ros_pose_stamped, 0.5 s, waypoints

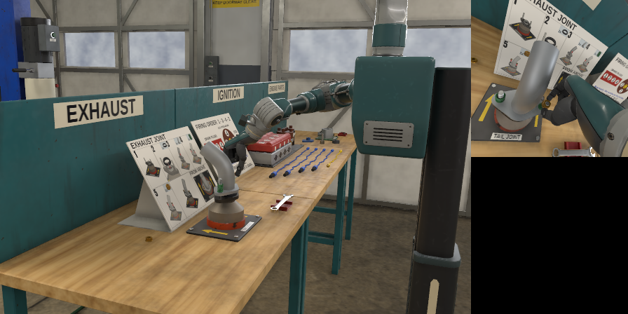R 495 -150 167, 2 9 -100, 96 -27 0, 9, tips 16 31 124, 15 65 125, 7 44 64, -10 40 58, -22 40 52. Base. Camera -5 1110 491, 36 -91 -20, -93 -37 2
pose: {position: {x: 0.4953, y: -0.1501, z: 0.1671}, orientation: {x: -0.796, y: -0.603, z: -0.035, w: 0.029}}
gripper: {position: 0.0090}
thumb: {thumb_x: 0.0161, thumb_y: 0.0306, thumb_z: 0.1244}
index: {index_x: 0.0153, index_y: 0.0654, index_z: 0.1250}
middle: {middle_x: 0.0067, middle_y: 0.0439, middle_z: 0.0637}
ring: {ring_x: -0.0098, ring_y: 0.0401, ring_z: 0.0577}
little: {little_x: -0.0219, little_y: 0.0401, little_z: 0.0523}
base: {forward: 0.0000, left: 0.0000, turn_left: 0.000}

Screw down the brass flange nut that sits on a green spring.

pose: {position: {x: 0.4966, y: -0.1495, z: 0.1682}, orientation: {x: -0.627, y: -0.778, z: -0.046, w: 0.018}}
gripper: {position: 0.0115}
thumb: {thumb_x: 0.0160, thumb_y: 0.0275, thumb_z: 0.1243}
index: {index_x: 0.0157, index_y: 0.0646, index_z: 0.1248}
middle: {middle_x: 0.0067, middle_y: 0.0439, middle_z: 0.0677}
ring: {ring_x: -0.0098, ring_y: 0.0401, ring_z: 0.0607}
little: {little_x: -0.0209, little_y: 0.0401, little_z: 0.0543}
base: {forward: 0.0003, left: 0.0000, turn_left: 0.001}
